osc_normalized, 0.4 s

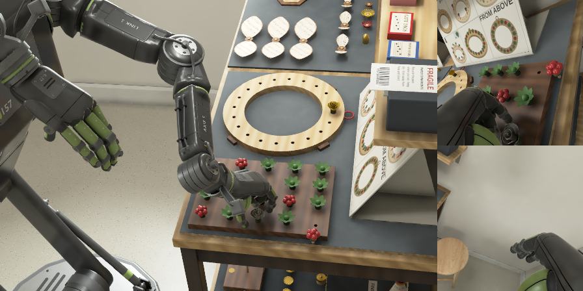R 446 -230 499, 0 0 -100, 100 0 0, 96, tips 15 -12 123, 21 106 124, 4 106 125, -13 107 122, -28 104 102. L 567 91 43, 3 4 -100, -52 -85 -5, 31, tips 15 -15 124, 15 -79 125, 7 -44 74, -10 -40 66, -22 -39 60. Base. Camera 1036 -837 1217, -37 63 -68, 90 43 -9

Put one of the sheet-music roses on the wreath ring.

[0.000, 0.000, 0.000, 0.000, 0.000, 0.000, -1.00, 0.000, 0.000, 0.000, 0.000, 0.000, 0.000, 0.000, 0.000, 0.000, 0.000, 0.000, 0.000, 0.000, 0.000, 0.000, 0.002, 0.008, -0.002, 0.000, 0.000, 0.000, 0.56, 0.000, -0.076, 0.000, 0.000, 0.075, 0.000, 0.000, 0.000, 0.000, 0.000, 0.000, 0.000, 0.000, 0.000, 0.000, 0.000, 0.000, 0.000]
